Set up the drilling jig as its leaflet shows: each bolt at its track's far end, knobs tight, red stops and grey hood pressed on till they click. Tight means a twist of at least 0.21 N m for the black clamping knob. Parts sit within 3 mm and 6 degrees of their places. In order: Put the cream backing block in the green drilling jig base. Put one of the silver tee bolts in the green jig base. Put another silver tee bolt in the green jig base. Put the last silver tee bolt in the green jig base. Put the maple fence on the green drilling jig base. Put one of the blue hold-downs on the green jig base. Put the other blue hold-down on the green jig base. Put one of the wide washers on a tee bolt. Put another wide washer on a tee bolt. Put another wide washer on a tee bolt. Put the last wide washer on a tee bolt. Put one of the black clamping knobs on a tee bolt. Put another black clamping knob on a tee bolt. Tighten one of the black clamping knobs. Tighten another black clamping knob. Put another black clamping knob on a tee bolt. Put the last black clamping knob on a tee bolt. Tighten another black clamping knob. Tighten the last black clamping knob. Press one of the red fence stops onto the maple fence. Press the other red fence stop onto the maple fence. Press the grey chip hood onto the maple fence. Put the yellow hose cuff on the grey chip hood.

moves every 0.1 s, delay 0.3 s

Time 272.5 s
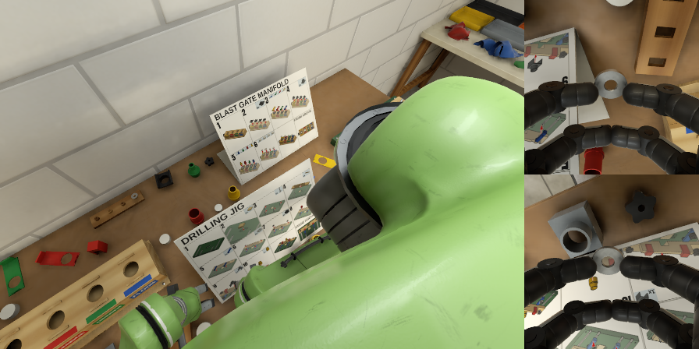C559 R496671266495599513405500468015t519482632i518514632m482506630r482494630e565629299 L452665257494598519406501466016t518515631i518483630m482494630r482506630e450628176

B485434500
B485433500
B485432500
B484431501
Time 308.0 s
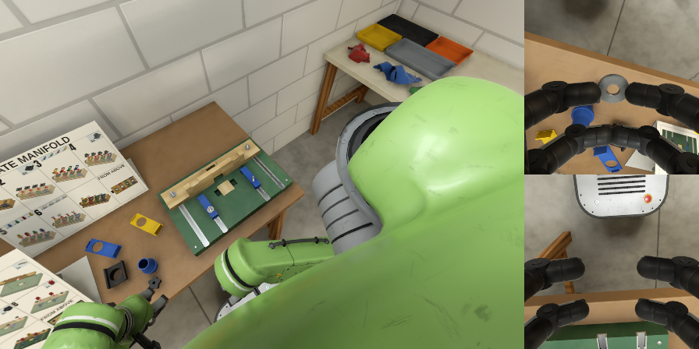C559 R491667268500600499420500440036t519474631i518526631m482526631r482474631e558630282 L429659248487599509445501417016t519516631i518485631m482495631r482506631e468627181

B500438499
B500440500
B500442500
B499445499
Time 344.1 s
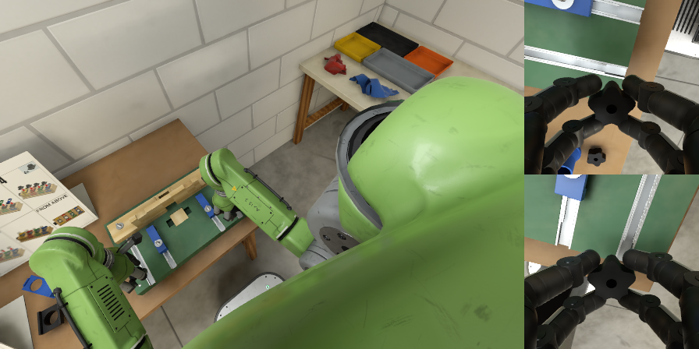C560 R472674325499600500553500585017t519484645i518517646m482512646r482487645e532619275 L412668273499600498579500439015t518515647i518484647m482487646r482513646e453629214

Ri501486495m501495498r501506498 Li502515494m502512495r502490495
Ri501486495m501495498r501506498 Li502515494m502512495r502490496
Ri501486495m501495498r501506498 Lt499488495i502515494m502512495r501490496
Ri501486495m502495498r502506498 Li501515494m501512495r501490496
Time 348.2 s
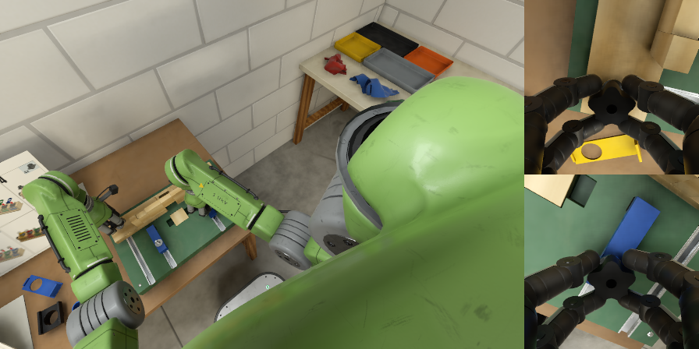C560 R448678330497600505532497595017t519484646i518516646m482512645r482487645e518622285 L379679312498600503579503439014t519515647i518485647m482487646r482513646e427626249

Rt499509497i501486495m501495498r501506498 L502498498500500500500i502515494m502511496r502490496
Ri501486495m501495498r501506498 Li502515494m502511496r502490496
Rt499509496i501486494m501495498r501506498 Li502515494m502512495r502490496
Li502515494m502512495r502490496
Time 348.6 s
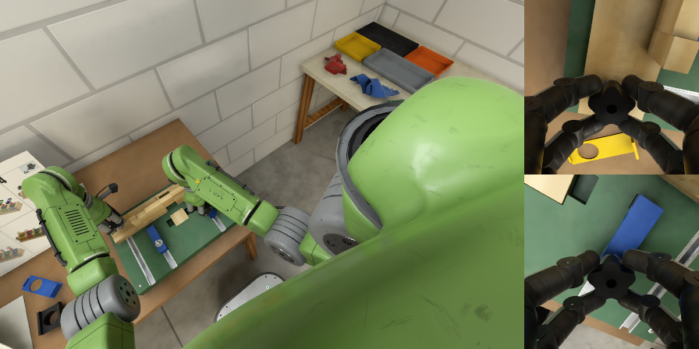C560 R448679329499600501532499595016t519484646i518516646m482512645r482487645e515620287 L380679312500600499579499439014t519515647i518485647m482487646r482513646e425624251

R501502500 L500502500i502515494m502512495r502490496
R501505499t500509496i501486495m501495498r501506498 L501505499i502515494m502512495r502490496
R502506499 L501506499i502515494m502512496r502490496
R501506499 L501506499i502515494m502512496r502490496
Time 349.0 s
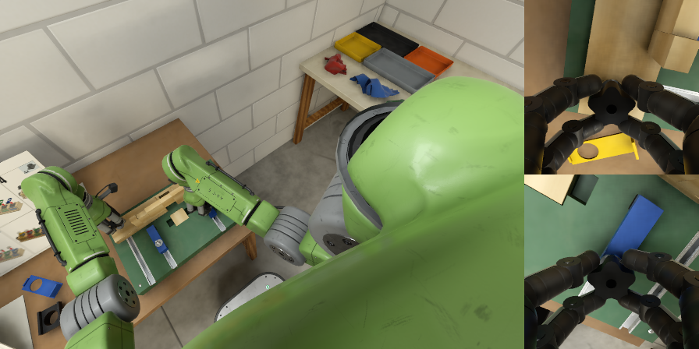C560 R448679330499600501532499595017t518484646i518516645m482512645r482487645e515620287 L380679312500600499579499439014t519515647i518485647m482487646r482513646e425624251

R501504500500515500500 L501504499500515500500i502515494m502512496r502490496
R501502500500537500500 L501502499500537501500i502515494m502512495r502490496
R501500501500550500500t499510496i501485494m501494498r501508497 L501499499500550501500t499487494i502516493m502513494r502488495
R501500500500553501500t499512495i501483492m501491496r501510496 L501499499500553501500t499486494i502518492m502515493r502486494
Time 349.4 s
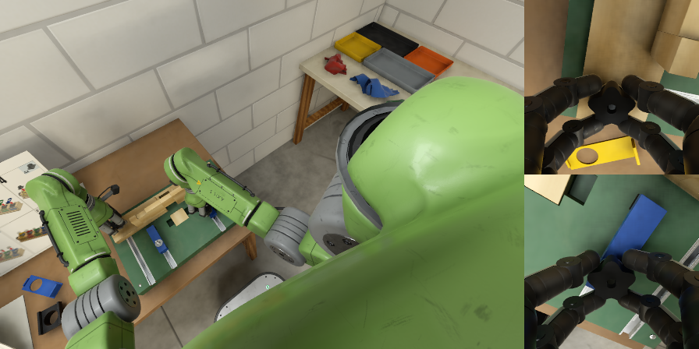C560 R448681330499600501533499594016t519484645i518516646m482512645r482487645e515621287 L380682312501600499578499437014t519515647i518485647m482487646r482513646e425624251

R501500500500554501500t499513495i501481492m501489496r501512496 L501499499500553501500t499485493i502521491m502517492r502484493
R501499500501554500500i501481492m501489496r501511496 L501499499501553501500i502521491m502517492r502484493
R500499500501554500500i501481492m501490496r501511496 L500499499501554500500i502520491m502517493r502484493
R500499499500553500500i501481492m501490496r501511496 L500499499500554500500i502520491m502517493r502484493
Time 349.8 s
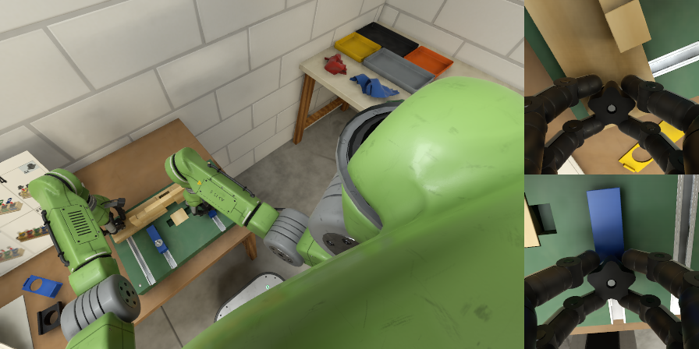C560 R450682331500600501591500541016t518484645i518516645m482512645r482488645e515625287 L379682311499600500509500400014t519514646i518485647m482487646r482513646e425623251

R501499499500553500500 L500499499500553501500i502520491m502517493r502484493
R501499500500554500500 L500499500500553501500i502520491m502517492r502484493
R501500499500554500500 L500499500500554500500i502520491m502517492r502484493
R500500499500554500500 L500499499500554500500i502520491m502517492r502484493
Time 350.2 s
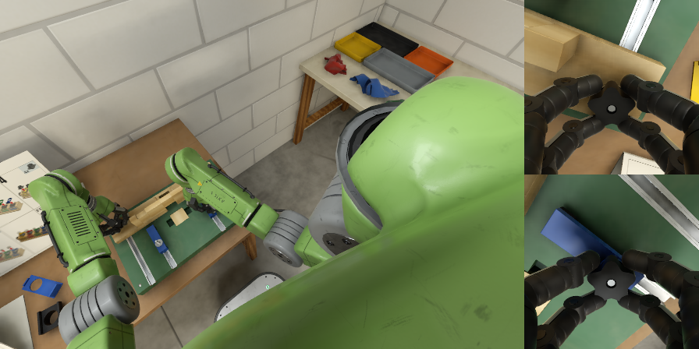C560 R451682331501600501593499464016t518484646i518516645m482512645r482488645e515627287 L378682311499600501436500423013t519514646i518485646m482488646r482513646e426622251

R500500499501554500500 L500499499500553500500i502520491m502517492r502484493e500491500
R501500500501553500500 L500499500500553500500i502520491m502517492r502484493
R501500499500553500500 L500499500501553500500i502520491m502517492r502484493
R500500499500554500500 L500499500501554500500i502520491m502517492r502484493
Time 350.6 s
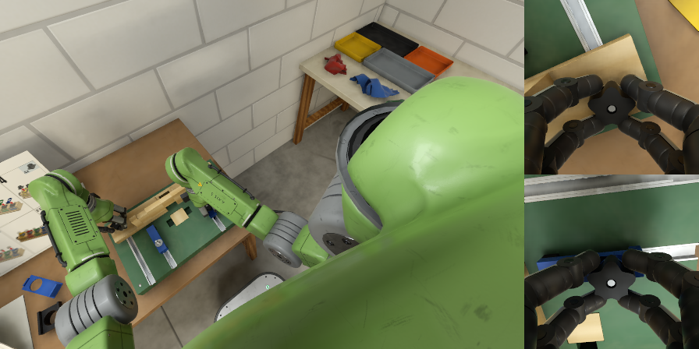C560 R452682330501600500549499413016t518484646i518516645m482512645r482488645e515629287 L377682311500600502402501481013t519514646i518485646m482488646r482513646e425620251

R500500499500554500500 L500499500500554501500t498486494i502520491m502517492r502484493
R500500499500553501500 L501499500500553501500i502520492m502517493r502484493
R500500500500554501500 L501498500500553500500i502520492m502517493r502484493
R500500500500554500500 L500498500501553500500i502520492m502517493r502484493
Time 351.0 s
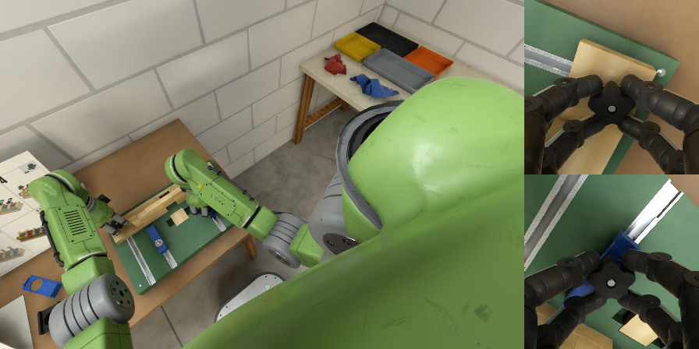C560 R452682328501600499464500407016t518484646i518516645m482512645r482488645e514633287 L377682313502600501423501564013t519514646i518485646m482488646r482513646e425617251

R500499500500554500500 L500499500501554500500i502520491m502517492r502484493
R500499500500553500500 L500499500500554500500i502520491m502517492r502484493
R500499500500553501500 L500499500500553500500i502520491m502517492r502484493
R500500500500553501500 L500498500500553500500i502520491m502517492r502484493
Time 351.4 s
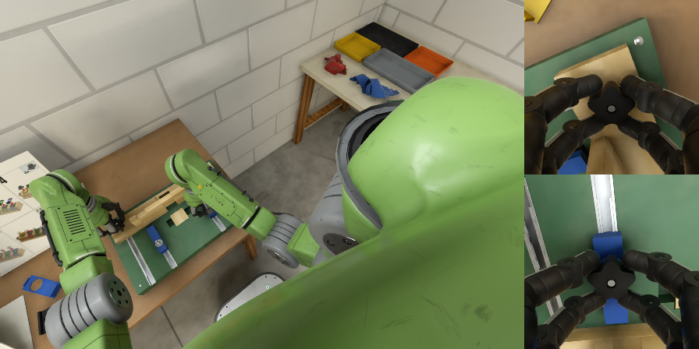C560 R451682327501600499413500451016t518484646i518516645m482512645r482488645e514634288 L377682313502600500480500598013t519514646i518485647m482487646r482513645e425615251

R500500500500554500500 L501498500500553500500i502520491m502517492r502484493
R500500500500554500500 L501498500500554500500i502520491m502517492r502484493e499490501
R500499499501554500500 L501499500501554500500i502520491m502517492r502484493
R501499499501553500500 L501499500500553500500i502520491m502517492r502484493
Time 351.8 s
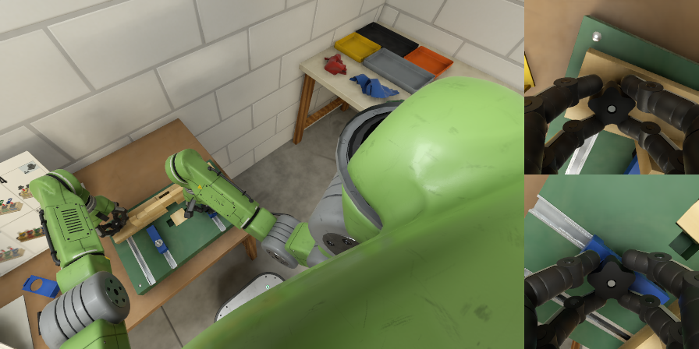C560 R450682327500600498407500536016t518484645i518516645m482512645r482488645e513637288 L378682313501600498563501578013t519514646i518485646m482488646r482513646e425612252

R500499500500538501500 L501498499500537500500i502520491m502517492r502484493
R500499500500517501500 L501498499500517500500i503520491m503517492r502484493
Li503520491m503517492r503484493
Li503520491m503517492r503484493
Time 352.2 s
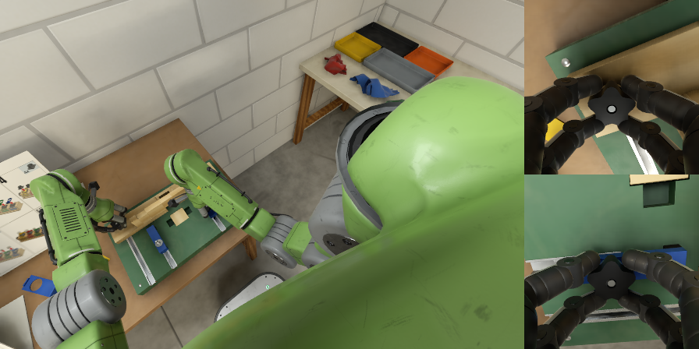C560 R449682328499600500448500586016t518484646i518516646m482512645r482488645e513638288 L379682313500600498597501523013t519514646i518485646m482488646r482513645e425609252

Rt500512495i501483493m501491497r501510496 Lt499487495i502518493m502516493r502485494
Rt500505498i500492497m500496498r500505498 Lt499494498i501508497m501507497r501493497
Rt500499500i500501500m500501500r500499500 Lt500501500i500499500m500499500r500501500
R501500499
Rt500498500i500501500m500502500r500498500 Lt500501500i500499500m500499500r500501500
Rt500498500i500501500m500502500r500498500 Lt500502500i500499500m500498500r500502500
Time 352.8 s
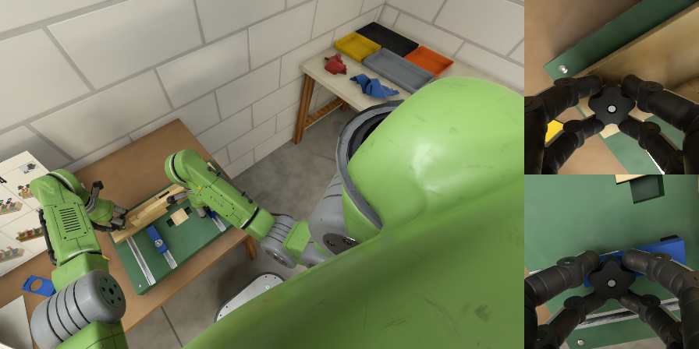C560 R448682328499600500455500589017t519483646i518517646m482512645r482488645e513638288 L379682313500600498599500515015t519515647i518484647m482487646r482514646e425609252

Rt500497500i500503500m500504500r500496500 Lt499503500i500497500m500496500r500504500
Rt500492500i500508500m500511501r500487501 Lt499510499i500490499m500487500r500511500
Ri500507500m500511501r500487501 Lt499510499m500487500r500511500
Rt500496501r500492501 L501500499t500506500i500494500m500492500r500507501
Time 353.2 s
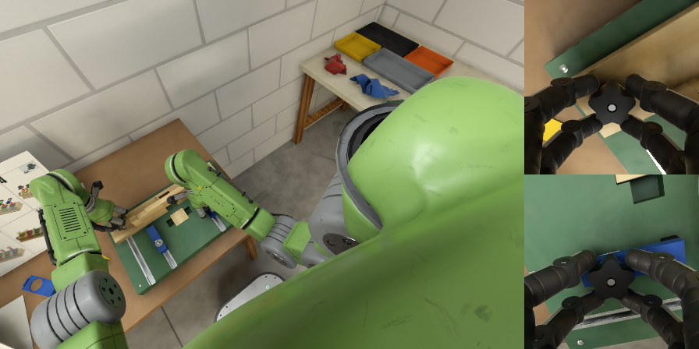C560 R449682328499600500455500589022t519481646i518519646m482514645r482486645e513638288 L379682313500600498599500515019t520517647i518482647m482486646r482515646e425609252

hold
L501494499
L500487499t500499500i500501500
L501485499
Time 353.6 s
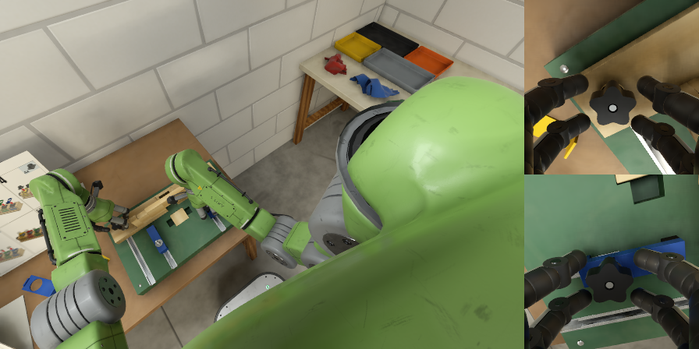C560 R449682328499600500455500589037t519473646i518526646m482525646r482474646e513638288 L379682313500600498599500515038t519527646i518473646m482473646r482526647e425609252

R501499500500499500500 L502487498500499500500
R501499500500485500500 L502492498500485500500
R501499499500464500500 L501497499500464500500
R501500499500451500500e500493500 L501499500500451500500
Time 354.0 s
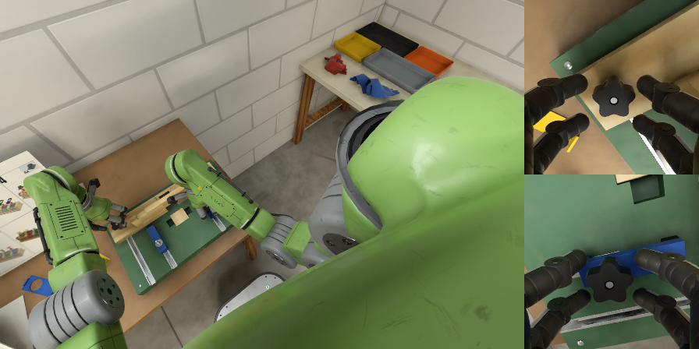C560 R449682328499600500455500589037t519474647i518526646m482526646r482473646e513638288 L379678313500600498599501515037t519527646i518473647m482473646r482527647e426607251

R500499500500447500500 L501499500500447500500
R500499499500447500500 L501499499500447500500
R500500499500447500500 L501500498500447500500
R501500499500447500500 L501499499500447500500
